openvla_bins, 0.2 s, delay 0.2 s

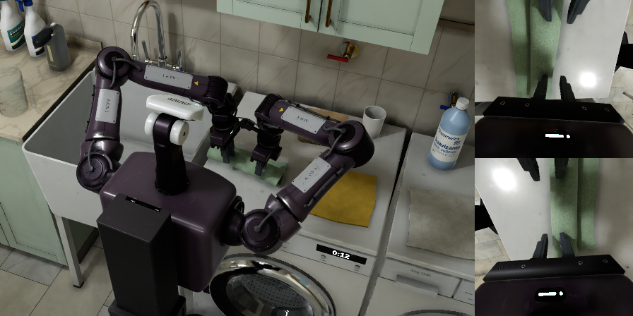R 73 33 1821, -14 66 74, 46 -62 64, 24. L -27 -6 1855, 10 75 66, -45 63 -64, 24. Base. Camera 1361, 1 -71 -70

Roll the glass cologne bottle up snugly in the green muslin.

130 124 132 128 128 128 55 131 124 132 128 128 128 55 128 128 128
